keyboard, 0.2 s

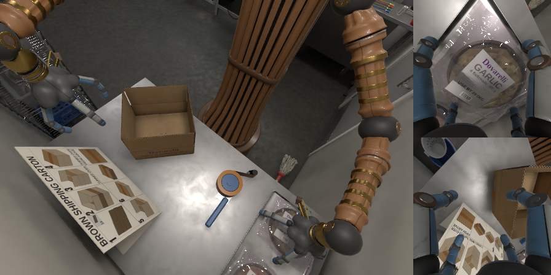R -377 583 376, 20 98 3, 80 -14 -59, 149, tips 0 -84 179, 84 0 179, 0 84 179, -85 0 179. L 399 791 -16, 0 100 1, 60 -1 80, 195, tips 0 119 175, 125 0 171, 0 -112 179, -125 0 171. Base. Camera 1700, 8 89 44, 100 -9 0

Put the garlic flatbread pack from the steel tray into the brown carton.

L> a9 f1 s7
